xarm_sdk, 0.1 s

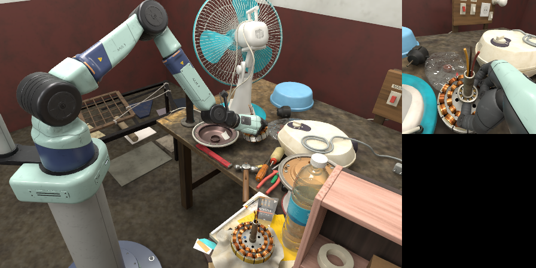R 606 371 45, 30 52 -80, 95 -16 26, 15, tips 18 26 106, 18 67 107, 6 45 63, -10 43 56, -22 42 51. Camera 455 -632 703, -6 82 -57, 100 7 -1
arm.set_servo_cartesian([606.2, 370.7, 45.0, 161.9, -33.2, 90.7])
arm.set_gripper_position(133)
arm.move_thumb(17.6, 26.0, 105.8)
arm.move_index(17.8, 66.9, 106.7)
arm.move_middle(6.0, 45.2, 63.2)
arm.move_ring(-9.8, 42.9, 55.8)
arm.move_little(-22.0, 42.1, 51.2)

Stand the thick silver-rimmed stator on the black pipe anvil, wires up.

arm.set_servo_cartesian([608.3, 371.8, 43.2, 166.5, -33.4, 88.2])
arm.set_gripper_position(0)
arm.move_thumb(18.3, 40.7, 100.5)
arm.move_index(20.4, 52.0, 100.6)
arm.move_ring(-9.9, 43.1, 55.4)
arm.move_little(-21.6, 42.1, 51.3)
